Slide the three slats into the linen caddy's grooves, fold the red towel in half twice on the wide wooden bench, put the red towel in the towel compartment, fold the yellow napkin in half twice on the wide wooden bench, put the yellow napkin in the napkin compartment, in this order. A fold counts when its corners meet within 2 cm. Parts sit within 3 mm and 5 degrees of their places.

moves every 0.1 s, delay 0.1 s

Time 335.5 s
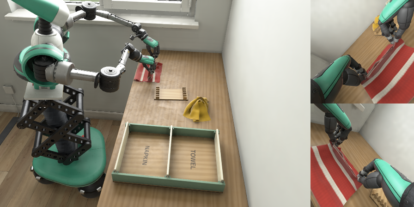C541 R493726586515599505593484533000t518544624i524553626m508551626r487547622l472549609e450675491 L498727628513599494410515542000t513458624i522451625m506447627r487453621l472451609e392662662

hold
hold
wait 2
R501501500499500501500 L501500500
R502502500 L502501500
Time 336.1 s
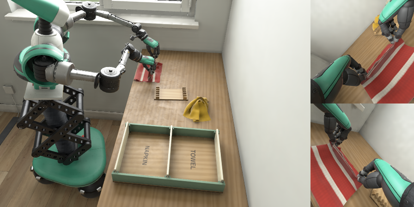C541 R493726586515599505593484532000t518544624i524553626m508551626r487547622l472549609e450675491 L499727628513599494410515541000t513458624i522451625m506447627r487453621l472451609e392662662

R504503499 L504503500501500501500
R505505499500499502500 L505504500501501502500
R506508498499499502500 L506506499501501502500
R507509498499499502500 L507507499501501502500
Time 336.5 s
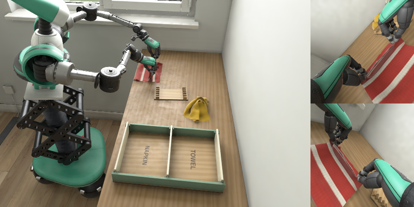C541 R495728586512599505594487533000t518544624i524553626m508551626r487547622l472549609e450676491 L500728628512599494410513542000t513458624i522451625m506447627r487453621l472451609e395663660

R507510499499499502500 L508507499501501502500
R507509499499499502500 L509508500501501502500
R507510499499499502500 L508509499502501502500
R508510499499499502500 L508508499502501502500
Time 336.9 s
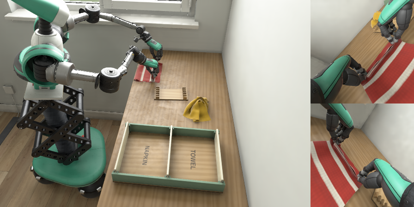C541 R499733586509600503593491534000t518544624i524553626m508551626r487547622l472549609e449677493 L504732628508600496411509544000t513458624i522451625m506447627r487453621l472451609e400665657

R507509498499498502500 L507507500
R505507498499499502500 L505505499501501501500
R503505499 L504503500501501501500
R502504500500499501500t503537477i495476488 Lt508461477
